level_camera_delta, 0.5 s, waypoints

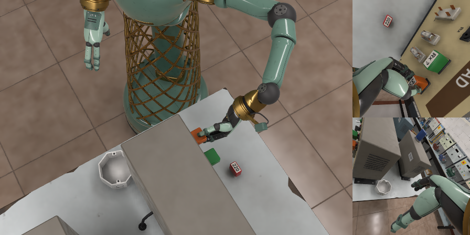R -205 1013 626, 0 100 0, -26 0 -97, 81, tips 13 -10 103, 18 89 104, 3 90 105. L 38 1159 456, -94 0 -34, 0 -100 0, 13, tips 14 -25 104, 18 -51 105, 6 -52 106. Camera 2152, -2 92 40, 100 2 0

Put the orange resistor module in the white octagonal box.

R502500501500500500500 L517499509500500500487t504462479i498525487m498514493
